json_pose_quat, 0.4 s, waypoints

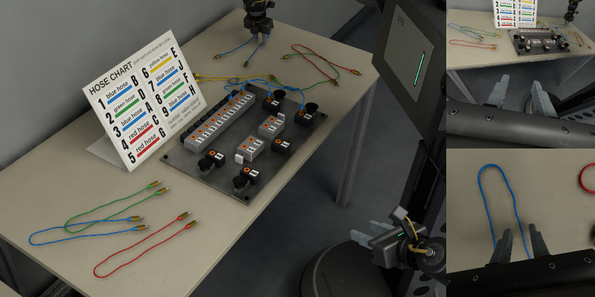R 295 -835 27, -20 -23 -95, -76 65 0, 30. L 386 435 329, 30 -81 -50, -94 -34 0, 40. Base. Camera 825 1119 1232, -14 -73 -67, -98 18 1
{"right": {"position": [0.295, -0.835, 0.027], "rotation": [0.143, 0.412, -0.897, 0.064], "gripper": 0.030}, "left": {"position": [0.386, 0.435, 0.329], "rotation": [0.286, 0.709, -0.498, 0.410], "gripper": 0.040}, "base": [0.000, 0.000, 0.000]}

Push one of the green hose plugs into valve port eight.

{"right": {"position": [0.294, -0.831, 0.078], "rotation": [0.143, 0.421, -0.894, 0.065]}, "left": {"position": [0.385, 0.436, 0.329]}}
